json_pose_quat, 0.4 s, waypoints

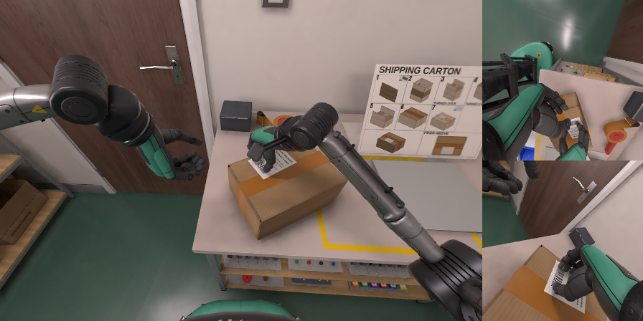R 455 -52 956, 2 1 -100, 86 51 2, 30, tips 15 24 124, 21 69 125, 4 70 125, -13 70 122, -27 72 109. L 407 100 1054, 60 -63 -48, 39 -30 87, 17, tips 15 -31 124, 21 -63 125, 4 -63 125, -12 -64 122, -28 -66 110. Base. Head 0 45. Camera 109 0 1358, 66 0 -75, 0 -100 0
{"right": {"position": [0.455, -0.052, 0.956], "rotation": [0.008, 0.496, 0.868, 0.008], "gripper": 0.030, "thumb": [0.015, 0.024, 0.124], "index": [0.021, 0.069, 0.125], "middle": [0.004, 0.070, 0.125], "ring": [-0.013, 0.070, 0.122], "little": [-0.027, 0.072, 0.109]}, "left": {"position": [0.407, 0.100, 1.054], "rotation": [0.479, 0.787, 0.350, 0.170], "gripper": 0.017, "thumb": [0.015, -0.031, 0.124], "index": [0.021, -0.063, 0.125], "middle": [0.004, -0.063, 0.125], "ring": [-0.012, -0.064, 0.122], "little": [-0.028, -0.066, 0.110]}, "base": [0.000, 0.000, 0.000], "head": [0.000, 0.786]}

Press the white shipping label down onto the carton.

{"right": {"position": [0.454, -0.051, 0.948], "rotation": [0.008, 0.495, 0.869, 0.008], "gripper": 0.032, "index": [0.021, 0.070, 0.125], "ring": [-0.013, 0.071, 0.121]}, "left": {"position": [0.407, 0.099, 1.053], "gripper": 0.018, "thumb": [0.015, -0.032, 0.124], "little": [-0.028, -0.065, 0.109]}, "base": [0.000, 0.000, 0.001]}
